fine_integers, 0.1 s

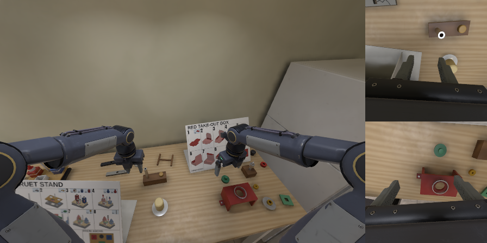R 421 -218 193, 0 0 -100, 35 -94 0, 110. L 422 223 189, 0 0 -100, 3 -100 0, 48. Base. Camera 60 1 743, 80 -1 -60, -1 -100 0
42112,-21769,19266,30891,5530,-20,11000,42220,22277,18935,31411,399,15,4809,0,0,0

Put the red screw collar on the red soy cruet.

42119,-21911,19234,30908,5540,-15,11000,42226,22134,18961,31432,406,13,4809,27,-6044,-371
